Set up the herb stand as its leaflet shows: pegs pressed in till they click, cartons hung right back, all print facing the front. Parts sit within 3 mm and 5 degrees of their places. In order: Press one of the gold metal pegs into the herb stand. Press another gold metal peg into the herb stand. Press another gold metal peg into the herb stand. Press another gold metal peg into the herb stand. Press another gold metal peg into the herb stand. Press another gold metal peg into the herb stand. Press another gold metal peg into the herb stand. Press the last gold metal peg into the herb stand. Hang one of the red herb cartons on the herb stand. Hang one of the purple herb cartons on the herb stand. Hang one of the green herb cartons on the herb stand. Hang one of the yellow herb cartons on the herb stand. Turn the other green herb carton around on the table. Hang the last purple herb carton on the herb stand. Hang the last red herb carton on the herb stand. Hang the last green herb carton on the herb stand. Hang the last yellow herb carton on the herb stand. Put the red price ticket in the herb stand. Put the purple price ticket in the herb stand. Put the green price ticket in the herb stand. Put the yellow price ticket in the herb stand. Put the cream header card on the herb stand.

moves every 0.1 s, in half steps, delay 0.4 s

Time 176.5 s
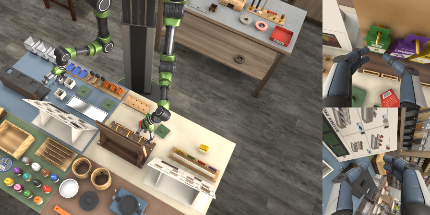C560 R349885502440550438465413464031t500475645i512523646m488524647e432877587 L505916422481581444406502535031t500525645i512476647m488477647e539865533

L502500493499500498500
L499500490
L496500489
L493500487
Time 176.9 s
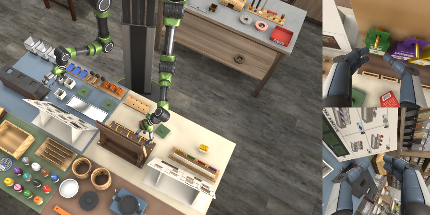C560 R349885502440550438465413464031t500475645i512523646m488524647e432877587 L504916421481581444406502535032t500525645i512476647m488476647e538864532

L493502487
hold
hold
hold
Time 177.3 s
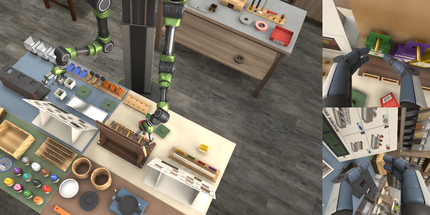C560 R349885502440550438465413464031t500475645i512523646m488524647e432877587 L504916419482581444406503535032t500525645i512476647m488476647e538863531

hold
L501498504
L506496511
L510494518
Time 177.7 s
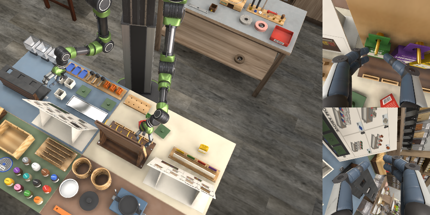C560 R349885502440550438465413464031t500475645i512523646m488524647e432877587 L504916418482581444406503535032t500525645i512476647m488476647e538862529

L512494523
L511494519
L507496514
L505498507
hold
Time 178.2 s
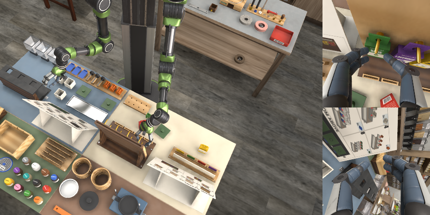C560 R349885502440550438465414464031t500475645i512523646m488524647e432877587 L504916419482581444406503535032t500525645i512476647m488476647e538863530

hold
hold
hold
hold
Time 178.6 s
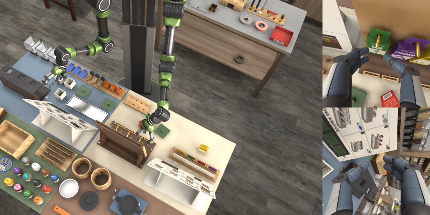C560 R349885502440550438465413464031t500475645i512523646m488524647e432877587 L505915421482581444406503535033t500525645i512476647m488476647e538864533

L514492527t500508500i500492500m500491500
L526488550t500517500i500484500m500483500
L537482580501504502500i500485500
L541480598499506503500
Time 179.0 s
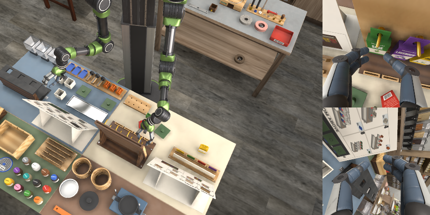C560 R349885502440550438465413464031t500475645i512523646m488524647e432877587 L505916421482581444406503535033t500525645i512476647m488476647e538864533

L541478615499510503500
L538478626499512503500
L535480634499512503500
L531484637499514503500
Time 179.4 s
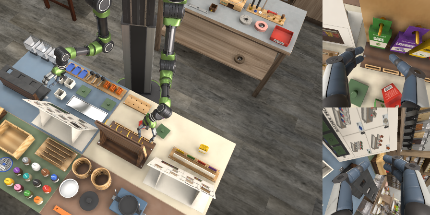C560 R349885502440550438465413464031t500475645i512523646m488524647e432877587 L509914429481581444407503535061t500540645i512462647m488462647e540868539

L532490639499514503500
L532492639499514503500
L532498639499512503500
L531504637499512503500
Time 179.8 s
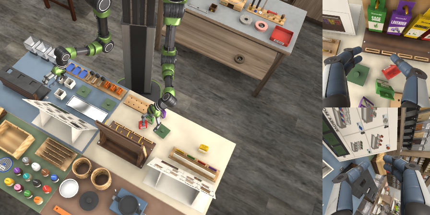C560 R349885502440550438465413464031t500475645i512523646m488524647e432877587 L514911449477580445409502541065t500542645i512460647m488460647e542874556

L527522620499510503500
L521542595501510502500
L508554552
L497556516
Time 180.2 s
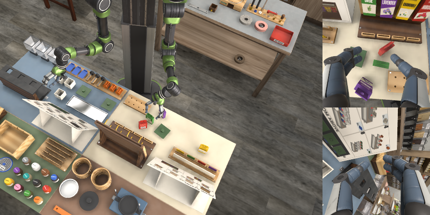C560 R349885502440550438465413464031t500475645i512523646m488524647e432877587 L519910470472579445412501547066t500542645i512460647m488460647e542877575

L494540496
L495524493
hold
L500502500
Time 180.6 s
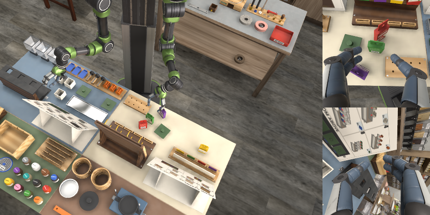C560 R349885502440550438465413464031t500475645i512523646m488524647e432877587 L521916484469579447414500551066t500542645i512460647m488460647e540876590

hold
hold
hold
hold
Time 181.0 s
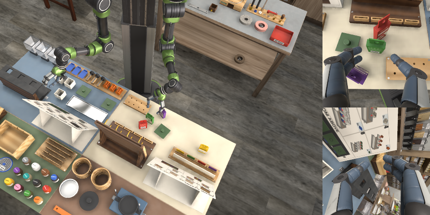C560 R349885502440550438465413464031t500475645i512523646m488524647e431877587 L521920483468579447414500552066t500542645i512460647m488460647e541876589

hold
L499506498501500502500
L497514492
L492528484
L488538477
L484544472
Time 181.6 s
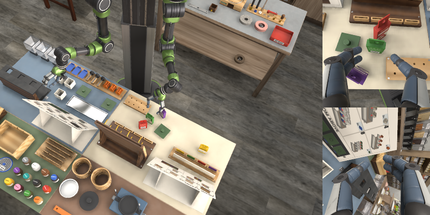C560 R349885502440550438465413464031t500475645i512523646m488524647e431877587 L521920483468579447414500552066t500542645i512460647m488460647e541876589

L483544470
L485536476
L488526485
L493514492
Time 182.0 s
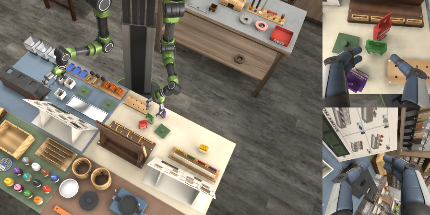C560 R349885502440550438465413464031t500475645i512523646m488524647e432877587 L519925480468579447414499552066t500542645i512460647m488460647e541877587

hold
L500502500
Lt500496500i500504500m500504500
Lt500488500i500512500m500512500
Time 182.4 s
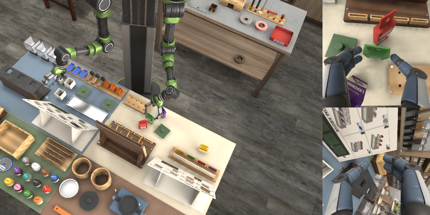C560 R349885502440550438465413464031t500475645i512523646m488524647e432877587 L517930476468579448414499552066t500542645i512460647m488460647e542877582

Lt500488500
Lt500497499i500502499m500502499
Lt500496499i500505499m500501499
Lt500491498i500509498m500503499
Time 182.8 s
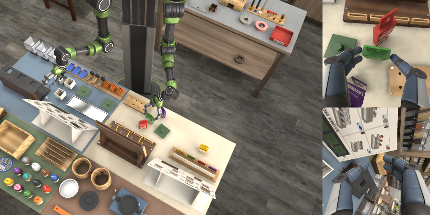C560 R349885502440550438465413464031t500475645i512523646m488524647e432877587 L517931476468579447414499552062t500540645i512461647m488461647e542877582

L501496502m500505499
L501476502t500489498i500513498m500507499
L501454504498502501500
L501440515492510496500
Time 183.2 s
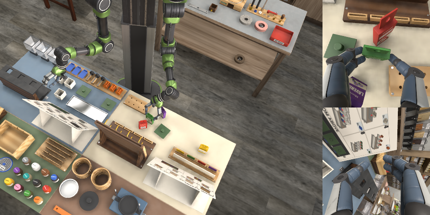C560 R349885502440550438465413464031t500475645i512523646m488524647e432877587 L517931476468579447414499552052t500535645i512464647m488468646e542877581

L500438525487520492500
L496446537481530488500
L492456543476538485500
L488468544476542485500
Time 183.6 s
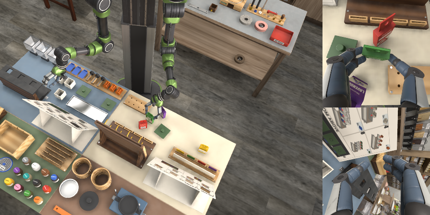C560 R349885502440550438465413464031t500475645i512523646m488524647e432877587 L517927476468579447415500552050t500534645i512465647m488469646e542877582

L485474541475544483500
L481482536475544483500
L478488533476544485500
L476494530476544485500
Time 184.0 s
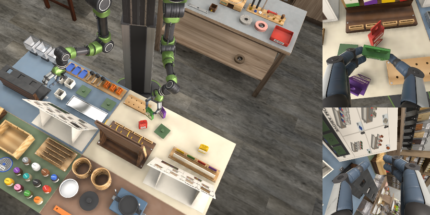C560 R349885502440550438465413464031t500475645i512523646m488524647e432877587 L516919481464575445424511564050t500534645i512465647m488469646e541877586

L475498526476544485500
L474502522478546485500
L472504516478546485500
L470506511478546486500
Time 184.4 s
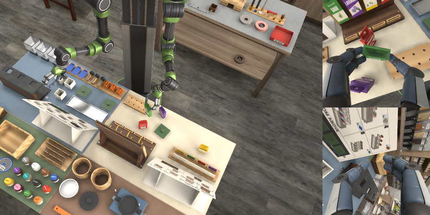C560 R349885502440550438465413464031t500475645i512523646m488524647e432877587 L512916487457571444443527578050t500534645i512465647m488469646e541876590

L471508508478546486500
L472510504478546486500
L471510502478546486500
L471510497478546486500
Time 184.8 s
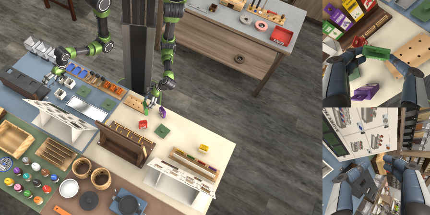C560 R349885502440550438465413464031t500475645i512523646m488524647e432877587 L508916490450568447466541585050t500534645i512465647m488469646e542876591

L471510495478548486500
L471512491478548486500
L471512489480548486500
L472512487480546486500
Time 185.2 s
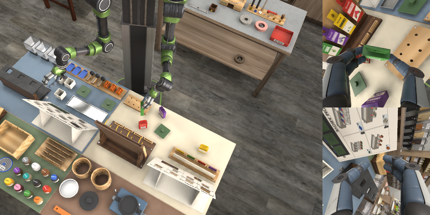C560 R349885502440550438465413464031t500475645i512523646m488524647e432877587 L503918490442567453492553584050t500534645i512465647m488469646e543876588

L471510485480546486500
L473508484482548485500
L473508484483546487500
L481504488488534489500
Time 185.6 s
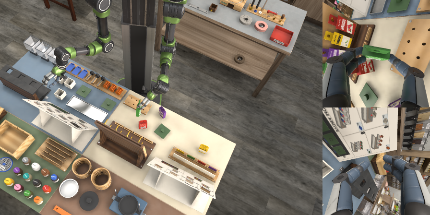C560 R349885502440550438465413464031t500475645i512523646m488524647e432877587 L498920489436566461518562577050t500534645i512465647m488469646e542877583

hold
L497500499
hold
hold
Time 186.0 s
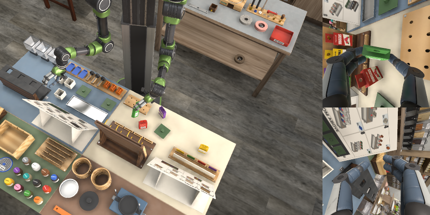C560 R349885502440550438465413464031t500475645i512523646m488524647e432877587 L493922486432568472541566563050t500534645i512465647m488469646e541877576

L492502496494514496500
L483504489490530491500
L475504483486542486500
L474504481486548484500
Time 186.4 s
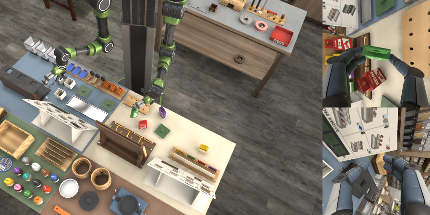C560 R349885502440550438465413464031t500475645i512523646m488524647e432877587 L493922485432569474545567559050t500534645i512465647m488469646e541877574

L474502481488548483500
L474502481488548483500
L475500483490548482500
L475498483491548480500
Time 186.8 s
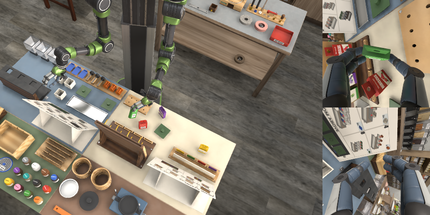C560 R349885502440550438465413464031t500475645i512523646m488524647e432877587 L490923484432571481557567548050t500534645i512465647m488469646e540876570

L477498483493548479500
L478496485493548479500
L477496489495548479500
L478494491494548477500
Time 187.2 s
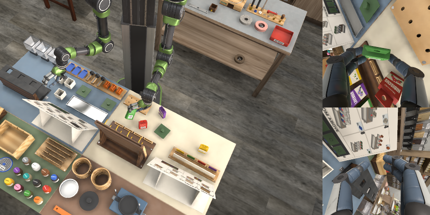C560 R349885502440550438465413464031t500475645i512523646m488524647e432877587 L486924481436577494573563527050t500534645i512465647m488469646e537875563

L478494493496548476500
L479494495498548475500
L480494497498546475500
L478492499500546475500
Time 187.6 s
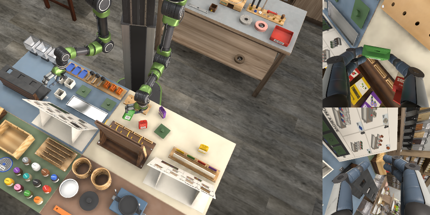C560 R349885502440550438465414464031t500475645i512523646m488524647e432877587 L482923479445583507584554504050t500534645i512465647m488469646e532873555

L479492501500546475500
L480492505501546474500
L481494507503546471500
L482492509503544471500
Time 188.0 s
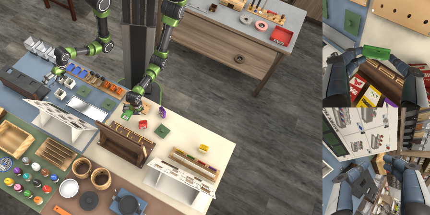C560 R349885502440550438465413464031t500475645i512523646m488524647e432877587 L479923478461590519588543481050t500534645i512465647m488469646e526870548

L482494510505544471500
L483494512505544471500
L482494515504544469500
L484496516504542469500
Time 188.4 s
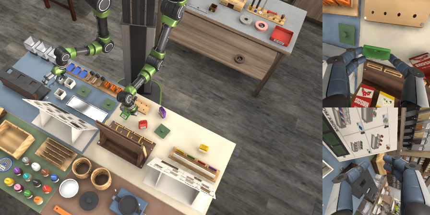C560 R349885502440550438465413464031t500475645i512523646m488524647e432877587 L476922478480594527586530459050t500534645i512465647m488469646e520867544

L484498516504542469500
L484500516504542469500
L484502516506542468500
L486504515506542468500
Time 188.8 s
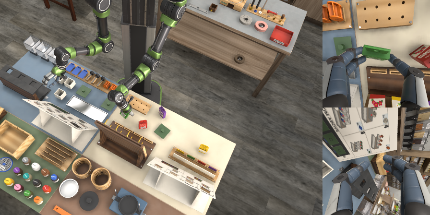C560 R349885502440550438465414464031t500475645i512523646m488524647e432877587 L474921480503595532578518440050t500534645i512465647m488469646e513863541

L488506515506542468500
L492508513504542469500t500490499m500507498
L493514511505542471500
L494520508505540473500
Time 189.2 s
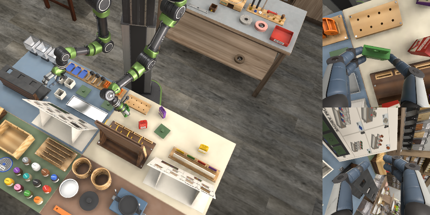C560 R349885502440550438465414464031t500475645i512523646m488524647e432877587 L472922482527591532564508424050t500534645i512465647m488469646e506860540

L498534505505532479500
L499546504
L501544502
L501530502
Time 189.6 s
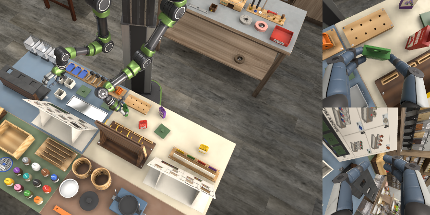C560 R349885502440550438465414464031t500475645i512523646m488524647e432877587 L470923484549584526546501411050t500534645i512465647m488470646e499857541

L501514502
hold
hold
hold
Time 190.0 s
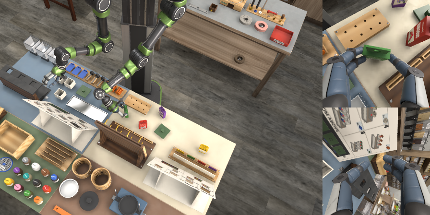C560 R349885502440550438465414464031t500475645i512523646m488524647e432877587 L470930484558579522535500406050t500534645i512465647m488470646e494853540

hold
Lt500492499i500508499m500505499
Lt500497500i500503500m500502500
Lt500501500i500499500m500499500
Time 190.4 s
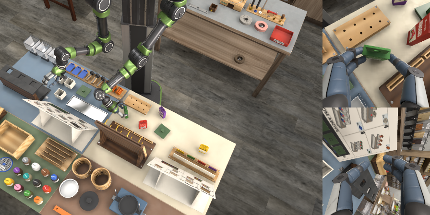C560 R349885502440550438465413464031t500475645i512523646m488524647e432877587 L470931484557579522535500406050t500534645i512465647m488470646e493852539

Lt500502500i500498500m500498500
Lt500503500i500497500m500496500
Lt500504500i500496500m500495500
Lt500506500i500495500m500492500
Li500497500
hold
Lt500501500m500497501
L500494500
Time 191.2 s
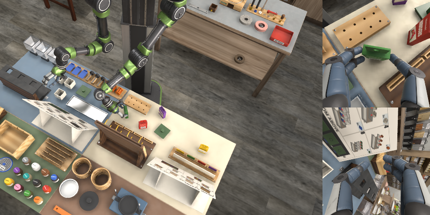C560 R349885502440550438465414464031t500475645i512523646m488524647e432877587 L470931484557579522535500406059t500539646i512461647m488465646e493852539

L483470495m500499500
L464442487
L457414481
L469402477500498500500
L512402473503494497500
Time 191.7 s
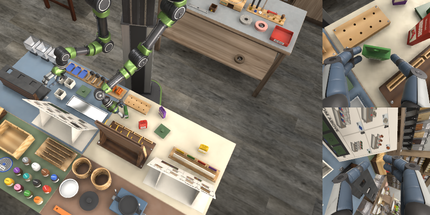C560 R349885502440550438465413464031t500475645i512523646m488524647e432877587 L470931484557579522535500406066t500542645i512459647m488459647e493852539

L558410471506490494500
L602432477507486491500
L627452487507486491500
L642478499505484490500
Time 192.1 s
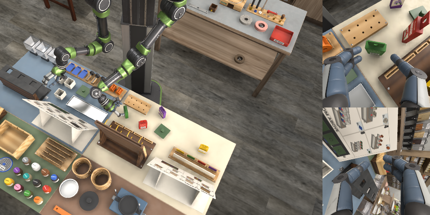C560 R349885502440550438465414464031t500475645i512523646m488524647e432877587 L464921481557579522535500406066t500542645i512459647m488459646e490849537

L644496506503484490500
L644514506500482489500
L643524503499482492500
L640530493501480491500
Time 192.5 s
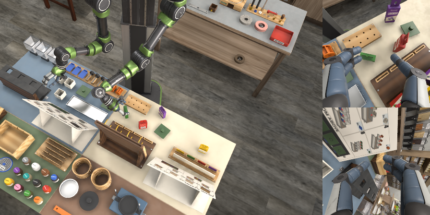C560 R349885502440550438465414464031t500475645i512523646m488524647e432877587 L475908477558577528541502409066t500542645i512459647m488459646e498854537

L639534485504478492500
L629538486504478492500
L617544495504480492500
L590546509502486495500
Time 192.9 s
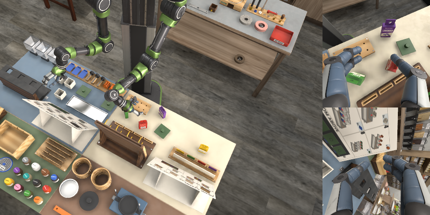C560 R349885502440550438465413464031t500475645i512523646m488524647e432877587 L498909478558574534550501413066t500542645i512459647m488459646e511863542

L566546519
L539534520
hold
hold
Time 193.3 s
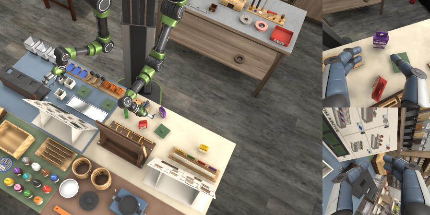C560 R349885502440550438465413464031t500475645i512523646m488524647e432877587 L518915476557571542560500420066t500542645i512459647m488459646e520866541

L503502503
hold
hold
hold
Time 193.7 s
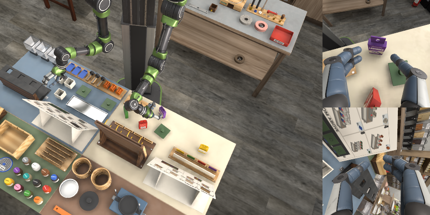C560 R349885502440550438465413464031t500475645i512523646m488524647e432877587 L527921479556570545562500422066t500542645i512459647m488459646e523868544

L506504506
L514512510500498500500
L522524515
L528532520
L533540527
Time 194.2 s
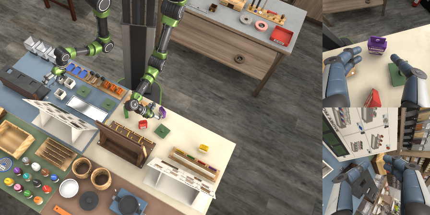C560 R349885502440550438465414464031t500475645i512523646m488524647e432877587 L527922479556570545562500422066t500542645i512459647m488459646e524868544

L535542528
L532536525
L524526519
L515514512
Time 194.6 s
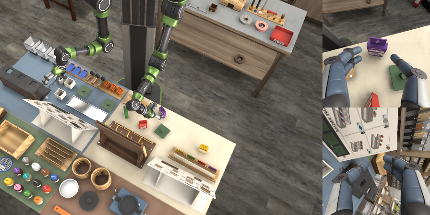C560 R349885502440550438465413464031t500475645i512523646m488524647e432877587 L529924481556569545563500422066t500542645i512459647m488459646e525869545

hold
L503502503
Lt500496500i500504499m500504500
Lt500488500i500512499m500512500
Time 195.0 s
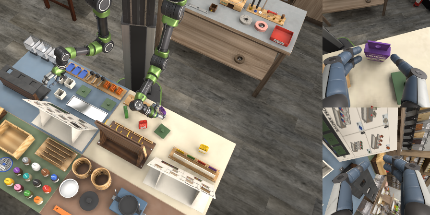C560 R349885502440550438465413464031t500475645i512523646m488524647e432877587 L534930485556569545563500422066t500542645i512459647m488459646e528871549

Lt500488500i500512500m500512500
Lt500498500i500502500m500502500
Lt500496499i500505499m500501500
Lt500492498i500508498m500503499
